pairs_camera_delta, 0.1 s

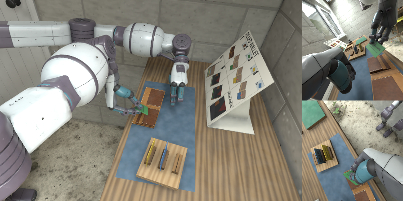R -53 28 762, 79 42 45, -56 79 23, 0, tips 22 51 153, 29 66 154, 6 67 154. L 96 9 851, -9 92 38, -4 -39 92, 0, tips 30 -54 100, 26 -60 154, 8 -54 94. Base. Camera 632, 5 -74 -67

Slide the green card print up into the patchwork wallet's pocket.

R: position x=-11 y=-1 z=+11 rotation rx=+7.0 ry=+5.2 rz=+1.6 thumb thumb_x=+3 thumb_y=+25 thumb_z=-11 index index_x=-1 index_y=-18 index_z=-8 middle middle_x=+0 middle_y=-8 middle_z=-4 | L: position x=+0 y=+0 z=+0 thumb thumb_x=+1 thumb_y=+0 thumb_z=+1 index index_x=+0 index_y=+1 index_z=+1 middle middle_x=+0 middle_y=+0 middle_z=+0 | base forward=+0 left=+0 turn_left=+0.0
